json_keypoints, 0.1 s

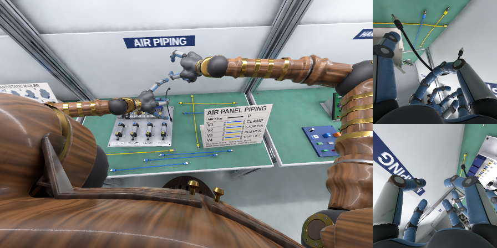R 686 214 427, 48 74 -48, -87 46 -16, 69, tips 0 -44 178, 45 0 179, 0 44 179, -45 0 179. L 571 262 276, 70 -53 -48, 36 84 -39, 0, tips 0 7 164, 115 0 177, -2 -10 164, -116 0 177. Base. Camera 103 11 870, 49 13 -86, 25 -97 0
{"right": {"points": [628.7, 125.4, 484.0, 724.8, 193.5, 433.8, 646.8, 234.6, 419.6], "thumb": [0.0, -44.4, 178.4], "index": [44.6, 0.0, 178.6], "middle": [0.0, 44.5, 178.7], "ring": [-44.5, 0.0, 178.6]}, "left": {"points": [486.9, 325.4, 333.1, 574.9, 270.8, 271.7, 567.6, 253.9, 279.5], "thumb": [0.0, 7.2, 163.6], "index": [115.2, 0.0, 176.7], "middle": [-1.8, -10.2, 163.9], "ring": [-115.9, 0.0, 176.7]}, "base": [0.0, 0.0, 0.000]}

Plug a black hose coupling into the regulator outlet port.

{"right": {"points": [627.0, 129.6, 484.5, 723.4, 197.3, 434.2, 645.2, 238.6, 419.6], "index": [44.9, 0.0, 178.7], "middle": [0.0, 44.8, 178.8], "ring": [-44.9, 0.0, 178.7]}, "left": {"points": [485.6, 328.9, 332.8, 573.6, 274.1, 271.6, 566.3, 257.3, 279.5], "thumb": [0.0, -11.2, 146.0], "index": [115.3, 0.0, 176.6], "middle": [-0.3, 17.8, 137.5], "ring": [-116.2, 0.0, 176.8]}, "base": [-6.6, 29.7, 0.031]}
